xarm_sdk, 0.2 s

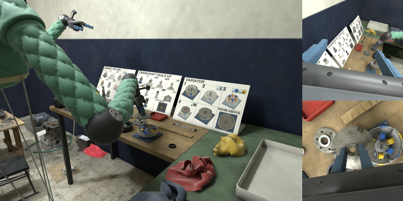R 647 -330 112, 33 -9 -94, -28 -96 0, 27. L 744 323 600, 35 -89 -30, -94 -33 -13, 110. Base. Camera -143 -1101 534, 71 63 -30, 66 -75 -1
right.set_servo_cartesian([647.3, -329.7, 111.7, -179.9, -20.2, -16.2])
right.set_gripper_position(211)
left.set_servo_cartesian([743.6, 322.8, 600.3, -155.9, -71.1, -93.8])
left.set_gripper_position(850)
base.move(0.0, 0.0, 0.0)

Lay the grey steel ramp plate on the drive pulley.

right.set_servo_cartesian([623.5, -375.2, 111.5, -179.9, -20.2, -20.7])
right.set_gripper_position(138)
left.set_servo_cartesian([743.7, 322.3, 600.3, -155.8, -71.0, -93.8])
